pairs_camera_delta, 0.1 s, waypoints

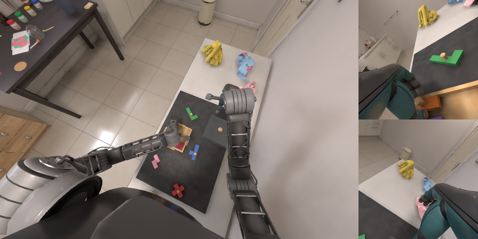R 201 -89 569, 0 31 95, 41 -87 28, 96, tips 15 -12 123, 21 106 124, 4 106 125, -13 107 122. L -30 32 807, -8 23 97, -5 97 -23, 31, tips 15 -24 124, 24 -69 125, 6 -69 125, -10 -41 66. Camera 824, 0 -31 -95

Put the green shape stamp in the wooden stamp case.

R: position x=+0 y=+0 z=+0 | L: position x=+0 y=-5 z=-15 grip=+1 thumb thumb_x=+0 thumb_y=+0 thumb_z=+0 index index_x=+0 index_y=-1 index_z=+0 middle middle_x=+0 middle_y=-1 middle_z=+0 ring ring_x=+0 ring_y=+0 ring_z=-1
